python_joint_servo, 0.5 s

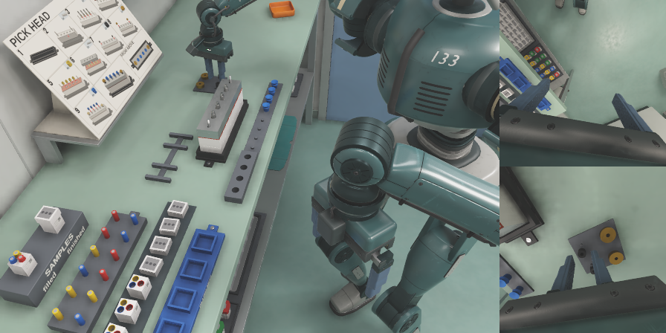R joints 77 105 -98 92 -87 69 -47, 261 -619 35, 0 0 -100, 55 -84 0, 30. L joints 99 46 -77 96 -82 108 -128, 466 229 265, 0 0 -100, 0 100 0, 110. Torso joints 431. Base. Camera 745 491 822, -33 -63 -70, -86 51 -6
right.servo_j([1.336, 1.826, -1.702, 1.606, -1.525, 1.211, -0.812])
right.gripper.move(0.030)
left.servo_j([1.720, 0.810, -1.342, 1.678, -1.425, 1.893, -2.236])
left.gripper.move(0.110)
torso.move(0.431)
base.move(0.000, 0.000, 0.000)

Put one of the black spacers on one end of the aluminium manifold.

right.servo_j([1.308, 1.803, -1.753, 1.583, -1.509, 1.131, -0.816])
